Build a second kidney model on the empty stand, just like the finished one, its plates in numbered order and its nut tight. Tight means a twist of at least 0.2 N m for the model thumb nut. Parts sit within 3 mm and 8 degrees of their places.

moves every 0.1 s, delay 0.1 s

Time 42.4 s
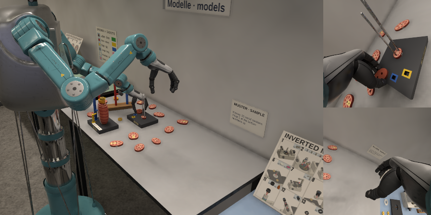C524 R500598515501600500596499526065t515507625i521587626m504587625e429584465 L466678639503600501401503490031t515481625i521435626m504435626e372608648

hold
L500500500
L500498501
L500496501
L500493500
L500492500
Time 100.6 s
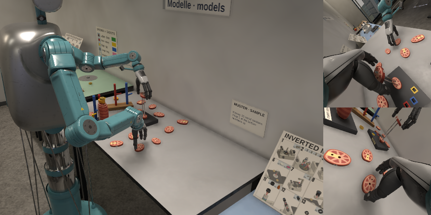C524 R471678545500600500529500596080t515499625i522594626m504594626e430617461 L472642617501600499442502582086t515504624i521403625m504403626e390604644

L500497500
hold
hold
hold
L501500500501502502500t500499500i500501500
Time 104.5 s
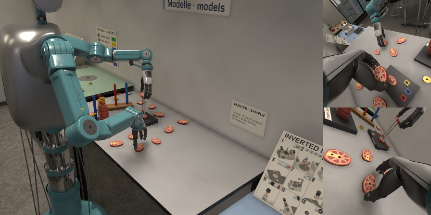C524 R471678545500600500529500596080t515499625i522594626m504594626e430617461 L474643617480598509464484592054t515492625i521422625m504424626e408587633

hold
L499499501499497497500
L498498501498494495500
L498498501498492494500
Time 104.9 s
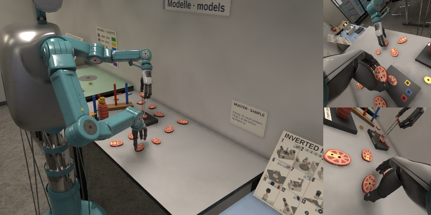C524 R471678545500600500529500596080t515499625i522594626m504594626e430617461 L474643617484598507460487591054t515492625i521422625m504424626e405591636

L498498501498492493500e482515518
L498498501497493493500e482514517
L498498501497493493500
L499499501497493493500
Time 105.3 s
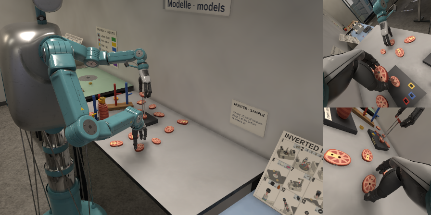C524 R471678545500600500528500596080t515499625i522594626m504594626e430617461 L474642617493600502449494586054t515492625i521422625m504424626e397598643

L499499501498493494500
L499500500498496496500
hold
L500500500500500500500
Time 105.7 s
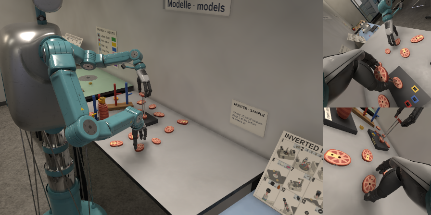C524 R471678545500600500529500596080t515499625i522594626m504594626e430617461 L473642617499600500444500583054t515492625i521423625m504424626e393601645

hold
hold
L501500500
L502500500500499500500
L501501500
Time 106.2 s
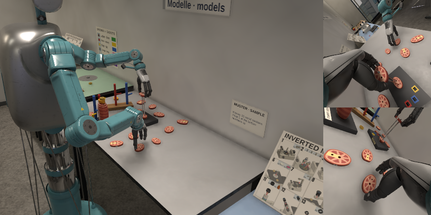C524 R471678545500600500529500596080t515499625i522594626m504594626e430617461 L474642617499600500444500583054t515492625i521423625m504424626e393601645

hold
L500502500
L501503500t499486499m501505499
hold
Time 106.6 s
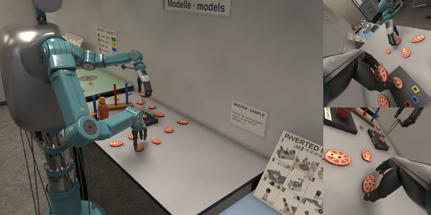C524 R471678545500600500529500596080t515499625i522594626m504594626e430617461 L474642617499600500443500582054t516492625i522423625m504425626e393601644

L500502500
hold
hold
hold
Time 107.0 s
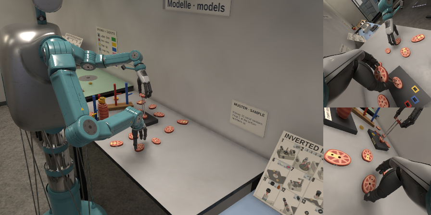C524 R471678545500600500529500596080t515499625i522594626m504594626e430617461 L474643617499600500443499582054t515492624i522423625m504424626e393601644

L501501500
L501502500
L500502500
L500503500
L500503500
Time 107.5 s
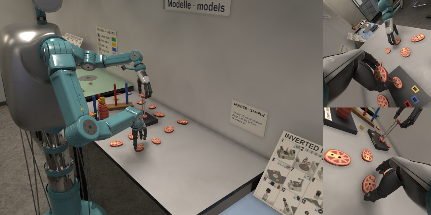C524 R471678545500600500529500596080t515499625i522594626m504594626e430617461 L474644617499600500443500582054t515492624i522423625m504424626e393602644

L500503499
hold
hold
hold
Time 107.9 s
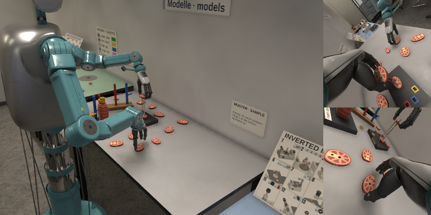C524 R471678545500600500529500596080t515499625i522594626m504594626e430617461 L474645617499600500443499582054t515493624i522423625m504425626e393602644

L501503500
L501506500
L501509500
L501511500
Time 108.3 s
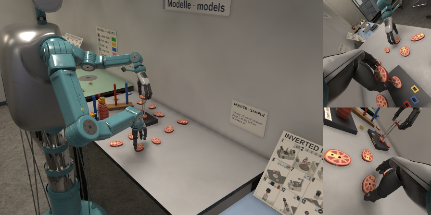C524 R471678545500600500529500596080t515499625i522594626m504594626e430617461 L474647617499600500443499582054t515493624i522423625m504425626e393602643

L501515500
L501517500
L501517500
L501515500
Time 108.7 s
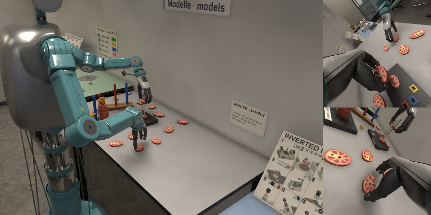C524 R471678545500600500529500596080t515499625i522594626m504594626e430617461 L474653617499600500443499582054t515493624i522423625m504425626e393604641

L501511500
L501507500
hold
L501501500
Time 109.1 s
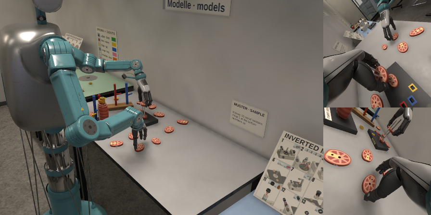C524 R471678545500600500529500596080t515499625i522594626m504594626e430617461 L474657617499600500443499582054t515493624i522423625m504425626e393605640

Lt501486500i499508499
hold
Lt500489500i499506499m500503499
Lt500496500i500502500m500501500
Lt499500500i500499500m500499500
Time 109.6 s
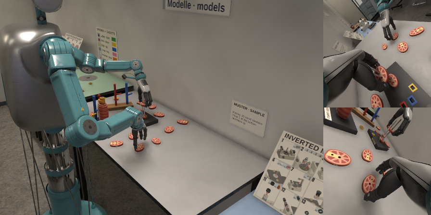C524 R471678545500600500529500596080t515499625i522594626m504594626e430617461 L474657617499600500443499582054t516494625i522423625m504425626e393605640

Lt499501500i500498500m500498500
Lt499501500i500498500m500498500
L500500500t500502500i500498500m500497500
Lt500505500i500493500m500493500
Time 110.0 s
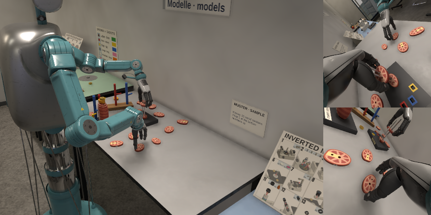C524 R471678545500600500529500596080t515499625i522594626m504594626e430617461 L474657617499600500443500582059t516496625i522421625m504423626e393605640

Lt500511500i500486500m500484500
Lt499507500
Lt500501500
Lt500496500i499498500
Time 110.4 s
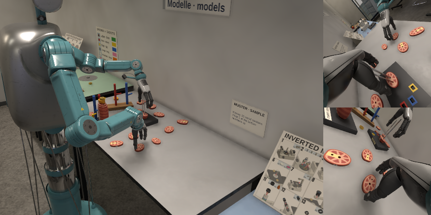C524 R471678545500600500529500596080t515499625i522594626m504594626e430617461 L474657617499600500443500582081t515504625i522407625m504407626e393605640

Lt500496500
L500499500
L500493500
L500485500
L500477500
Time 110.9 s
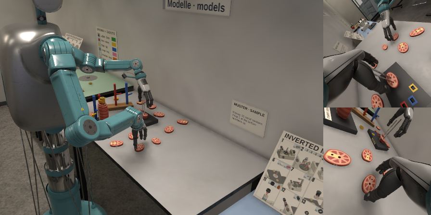C524 R471678545500600500529500596080t515499625i522594626m504594626e430617461 L474654617499600500443500582078t515500625i521407626m504407626e393604641

L500471500
L500464501
L500460501
L500464500
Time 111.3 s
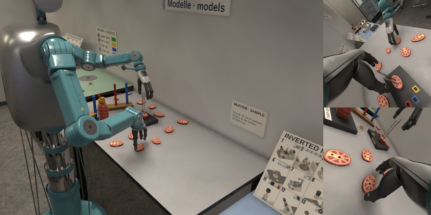C524 R471678545500600500529500596080t515499625i522594626m504594626e430617461 L474639617499600500443500582078t515500625i521407626m504407626e393600645

L501470499
L500478499
L500485500
L500493501
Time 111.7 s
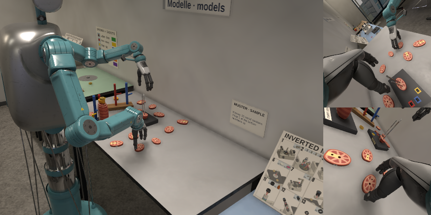C524 R471678545500600500529500596080t515499625i522594626m504594626e430617461 L474629617499600500443500582078t515500625i521407626m504407626e395597646

hold
L500500500
hold
L499500500
L492500501500501500500
L484501504
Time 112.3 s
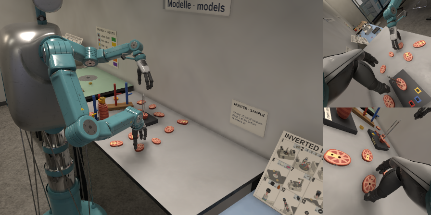C524 R471678545500600500529500596080t515499625i522594626m504594626e430617461 L474628617499600500443500582078t515500625i521407626m504407626e395597646

L475501506500501500500t500496500i500503500m500502499
L468502508500501500500t500499500i500501500m500500499
L462502510500502500500t500501500i500499500m500499500
L458502512
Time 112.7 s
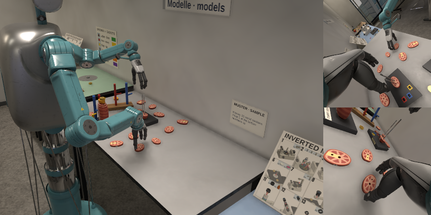C524 R471678545500600500529500596080t515499625i522594626m504594626e430617461 L462629620500600500444500583075t515498625i521408626m504408625e383602654

L456502512499502500500
L456502512499502500500
L455502511500502500500t500501500
L454501510500502501500i500499500m500499500
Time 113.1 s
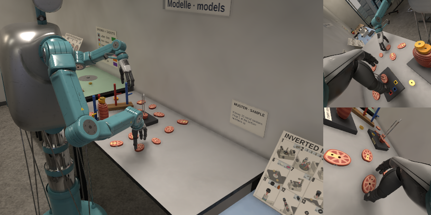C524 R471678545500600500528500596080t515499625i522594626m504594626e430617461 L446629624501600500446500584078t515500625i521407626m504406625e370605659

L453501510499502501500
L454503511499502501500e453494515
L455504512500502500500
L456504512500503500500t500501500
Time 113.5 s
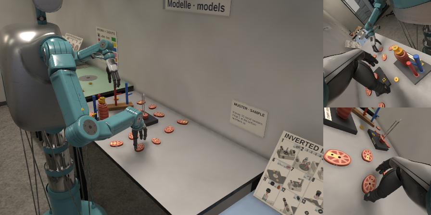C524 R471678545500600500529500596080t515499625i522594626m504594626e430617461 L424630629501600500449501586080t515501625i521406626m504405625e346604667

L455503512
L455503513499502501500
L456505513500502500500
L458509513500502500500i500499500m500499500
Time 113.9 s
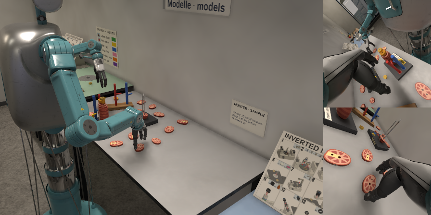C524 R471678545500600500528500596080t515499625i522594626m504594626e430617461 L405632635501600499452501588081t515502625i521406626m504405625e324595670

L463517512500502500500
R500501500 L469527510
R500504501501499500500 L480538506500501501500
R500507501501497499500 L490544503
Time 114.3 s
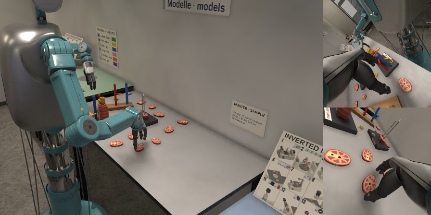C524 R471678545500600500528500596080t515499625i522594626m504594626e430617461 L390641639502600500454501589082t515502625i521405626m504405625e311585670

R501509500 L497546500
R501509500501499500500 L500546500500500500500
R499509501 L501546499
R499508500500500500500 L501544499
